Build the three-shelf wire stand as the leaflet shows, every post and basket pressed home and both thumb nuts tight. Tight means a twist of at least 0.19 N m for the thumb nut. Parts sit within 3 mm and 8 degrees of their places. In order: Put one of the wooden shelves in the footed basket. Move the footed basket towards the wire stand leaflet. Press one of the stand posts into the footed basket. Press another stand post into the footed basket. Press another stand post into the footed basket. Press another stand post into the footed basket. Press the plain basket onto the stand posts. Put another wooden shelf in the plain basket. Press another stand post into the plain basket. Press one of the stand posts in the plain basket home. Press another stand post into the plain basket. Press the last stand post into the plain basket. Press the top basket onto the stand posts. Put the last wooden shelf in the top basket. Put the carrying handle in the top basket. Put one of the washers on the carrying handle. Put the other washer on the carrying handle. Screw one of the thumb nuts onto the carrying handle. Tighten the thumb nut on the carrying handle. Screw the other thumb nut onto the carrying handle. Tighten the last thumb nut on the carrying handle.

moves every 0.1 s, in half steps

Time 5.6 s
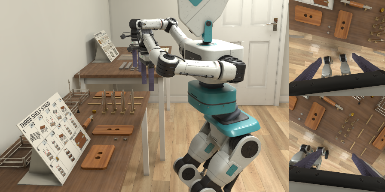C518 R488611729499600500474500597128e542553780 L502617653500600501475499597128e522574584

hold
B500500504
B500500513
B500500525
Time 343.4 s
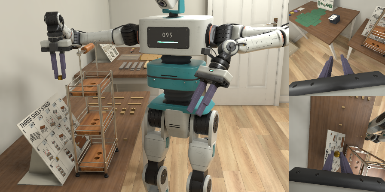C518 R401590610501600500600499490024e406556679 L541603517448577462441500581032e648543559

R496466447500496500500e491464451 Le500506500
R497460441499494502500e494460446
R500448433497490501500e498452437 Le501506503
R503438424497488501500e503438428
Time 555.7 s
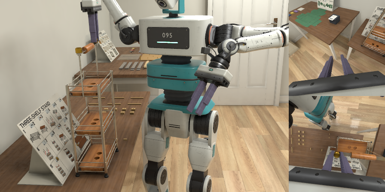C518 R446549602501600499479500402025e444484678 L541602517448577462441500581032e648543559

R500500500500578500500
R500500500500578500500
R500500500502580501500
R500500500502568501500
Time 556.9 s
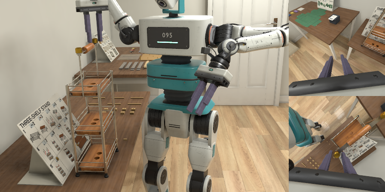C518 R446549602500600499418499443038e443485678 L541602517448577462441500581032e648543559

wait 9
R500500500500500500497
hold
hold
hold
R500500500500500500497
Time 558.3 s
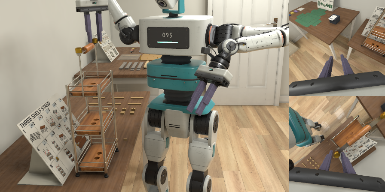C518 R446549602500600499418499443035e443485678 L541602517448577462441500581032e648543559

hold
R500500500500500500497
hold
R500500500500500500497
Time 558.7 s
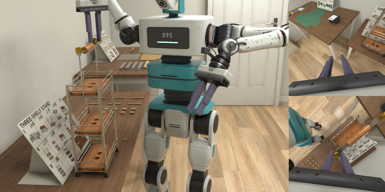C518 R446549602500600499418499443029e443485678 L541602517448577462441500581032e648543559

hold
R500500500500500500497
hold
R500500500500500500497
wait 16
R500500500500500500514
hold
hold
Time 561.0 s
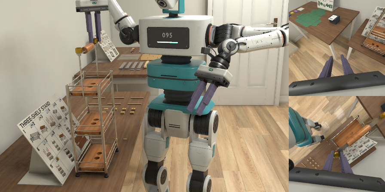C518 R446549602500600499418499443031e443485678 L541602517448577462441500581032e648543559

hold
hold
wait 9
R500500500500490500500
R500500500500466500500
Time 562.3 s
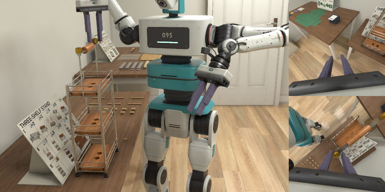C518 R446549602500600499419499441038e443485678 L541602517448577462441500581032e648543559

R500500500500448500500
R500500500500440500500
R500500500500438500500
R500500500500438500500
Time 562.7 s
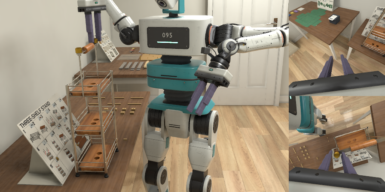C518 R446549602500600499452499413038e438488677 L541602517448577462441500581032e648543559

R500502500500438500500
R500500500500440500500
R499500502502440501500
R500500500500438500500
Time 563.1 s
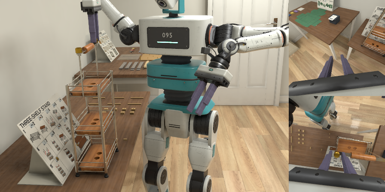C518 R446549602500600500496500400038e433491676 L541602517448577462441500581032e648543559

R500500500500438500500
R500500500500440500500
R500500500500440500500
R500500500500438500500
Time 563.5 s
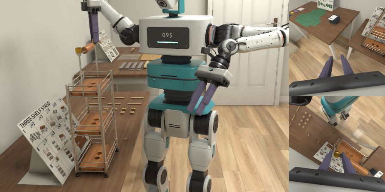C518 R446549602500600500541500409038e429495675 L541602517448577462441500581032e648543559

R500500500500438500500
R498500499500440500500
R500500500500440500500
R500500500500438500500
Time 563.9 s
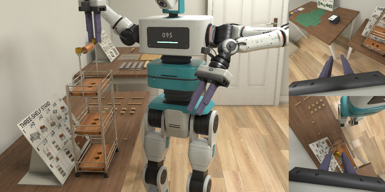C518 R446549602500600500578500437038e426497673 L541602517448577462441500581032e648543559

R500500500500438500500
R500502500502440501500
R500500500502440501500
R502500501500438500500
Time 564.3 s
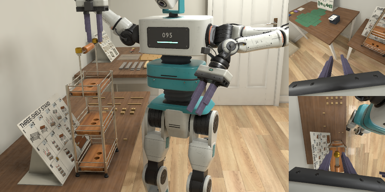C518 R446549602500600501598501478038e424500672 L541602517448577462441500581032e648543559

R500500500500438500500
R500500500500440500500
R500500500500440500500
R500500500501438498500
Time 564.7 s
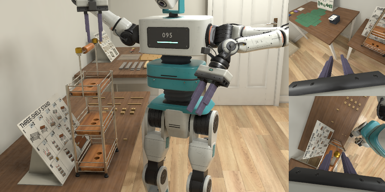C518 R446549603499600500597501524038e422502671 L541602517448577462441500581032e648543559

R500500500501438498500
R500500500500448500500
R500500500500472500500
hold
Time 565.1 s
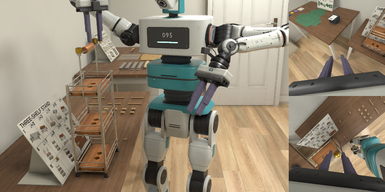C518 R446549603500600500582500557038e420504670 L541602517448577462441500581032e648543559

hold
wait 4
R500500500500500500497
hold
hold
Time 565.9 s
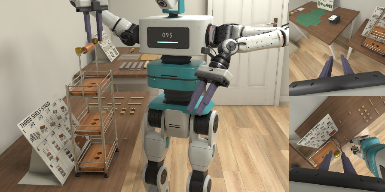C518 R446549603500600501582500557035e421504670 L541602517448577462441500581032e648543559

hold
R500500500500500500497
hold
R500500500500500500497
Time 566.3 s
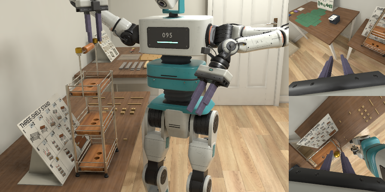C518 R446549603500600501582500557029e421504670 L541602517448577462441500581032e648543559

hold
R500500500500500500497
hold
R500500500500500500497
hold
R500500500500500500497
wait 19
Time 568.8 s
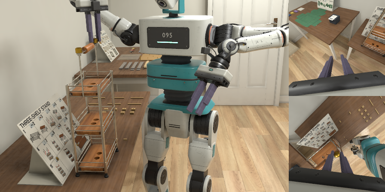C518 R446549603500600501582500557024e420504670 L541602517448577462441500581032e648543559

R500500500500504500500
R500500500500516500500
R500500500500528500500
R500500500500532500500
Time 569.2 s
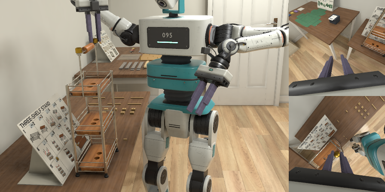C518 R446549603500600501589500545024e421503670 L541602517448577462441500581032e648543559

R500500500500530500500
R500500500500530500500
R500500500500530500500
R500500500500532500500
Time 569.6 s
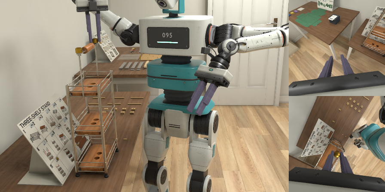C518 R446549603500600500597500523024e422501671 L541602517448577463441500581032e648543559

R500500500500532500500
R500500500500530500500
R500500500500530500500
R502500501500530500500
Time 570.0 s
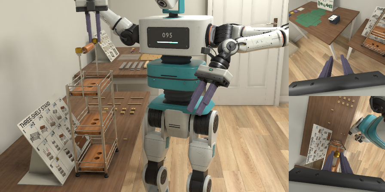C518 R446549602500600500600500500024e424500672 L541602517448577463441500581032e648543559

R502500501500530500500
R500500500500530500500
R502500501500530500500
R500500500500530500500
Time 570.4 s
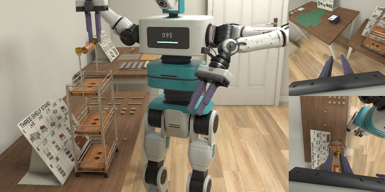C518 R446549602500600500597500477024e426498673 L541602517448577463441500581032e648543559

R500500500500530500500
R500500500500532500500
R500500500500526500500
R500500500500514500500
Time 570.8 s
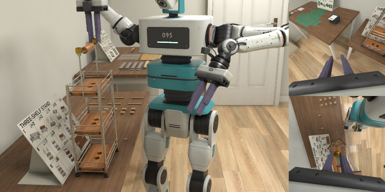C518 R446549602500600500591500458024e428496674 L541602517448577462441500581032e648543559

hold
hold
R500500500500510500500
R500500500500540500500
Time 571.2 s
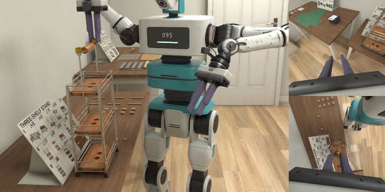C518 R446549602500600500587500451024e428496674 L541602517448577462441500581032e648543559

R500500500500564500500
R500500500500572500500
R500500500500574500500
R502500501500574500500
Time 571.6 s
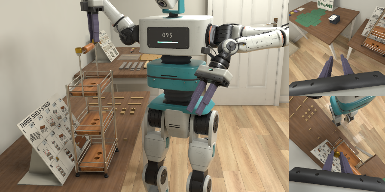C518 R446549602501600500549500413024e433492676 L541602517448577462441500581032e648543559

R502500501500574500500
R500500500500574500500
R500500500500574500500
R502500501500574500500
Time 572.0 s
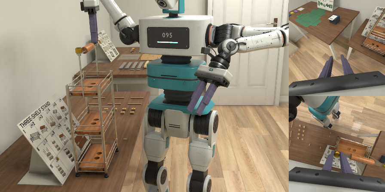C518 R446549602501600499495499400024e440487678 L541602517448577462441500581032e648543559

R502500501500574500500
R502500501500572500500
R500500500500572500500
R500500500500574500500
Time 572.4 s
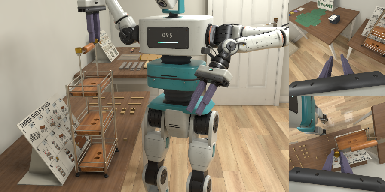C518 R445549602500600499443499418024e445484678 L540602517448577463441500581032e648543559

R500500500500574500500
R500500500500562500500
R500500500500534500500
hold
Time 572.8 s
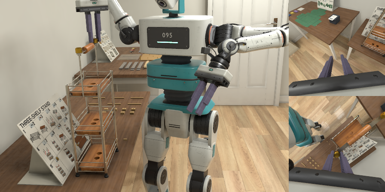C518 R445549603500600499418499443024e445484678 L541602517448577462441500581032e648543559

hold
R500500500500500500514
hold
hold
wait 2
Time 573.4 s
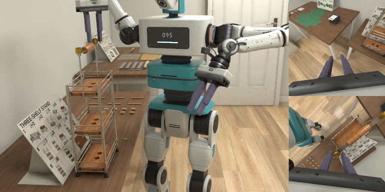C518 R445549603500600499418499443038e445484678 L541602517448577462441500581032e648543559

hold
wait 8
R500500500500490500500
R500500500500466500500
R500500500500448500500
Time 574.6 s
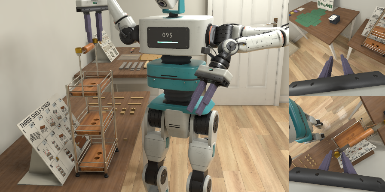C518 R445549603500600499428499430038e443485678 L541602517448577462441500581032e648543559

R500500500500440500500
R500500500500438500500
R500500500500438500500
R500500500500438500500
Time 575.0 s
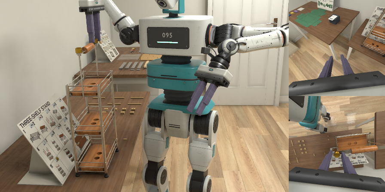C518 R446549602500600499467499405038e438488677 L541602517448577463441500581032e648543559

R500500500500440500500
R501500498500440500500
R501500498500438500500
R500500500500438500500
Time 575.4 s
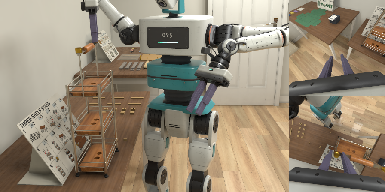C518 R446549602501600499513499401038e433492676 L541602517448577462441500581032e648543559

R498500499500440500500
R500500500500440500500
R500502500500438500500
R499502502500438500500
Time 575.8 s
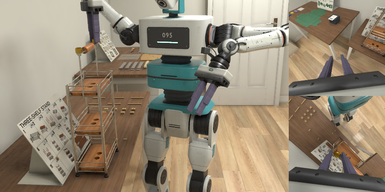C518 R446549602501600500557499417038e429495675 L541602517448577462441500581032e648543559

R499500502500440500500
R500500500500440500500
R501500498502438501500
R500500500500438500500
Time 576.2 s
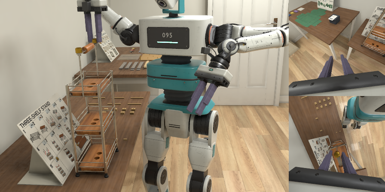C518 R446549602500600501588500452038e426497673 L541602517448577462441500581032e648543559

R500500500500440500500
R502500501500440500500
R502500501500438500500
R500500500500438500500
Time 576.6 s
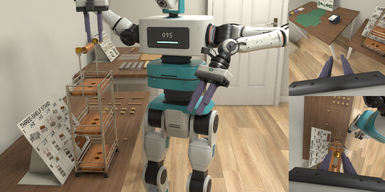C518 R446549603500600500600500496038e424500672 L541602517448577462441500581032e648543559

R497500501500440500500
R497500501500440500500
R500500500500438500500
R503500499500438500500
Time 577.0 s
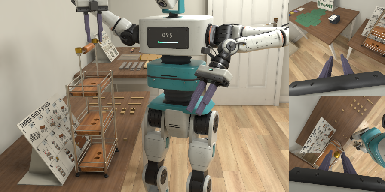C518 R446549603500600500591500541038e422502671 L541602517448577462441500581032e648543559

R501500498500448500500
R500500500500472500500
hold
R500500500
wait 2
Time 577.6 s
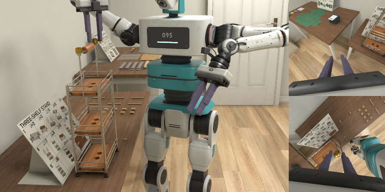C518 R446549603500600500582500557038e421503670 L541602517448577462441500581032e648543559

hold
hold
R500500500502500501497
hold
hold
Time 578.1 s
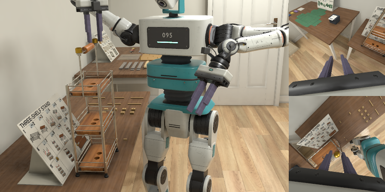C518 R446549603499600501582500557035e421503670 L541602517448577462441500581032e648543559

hold
R500500500498500499497
hold
R500500500500500500497
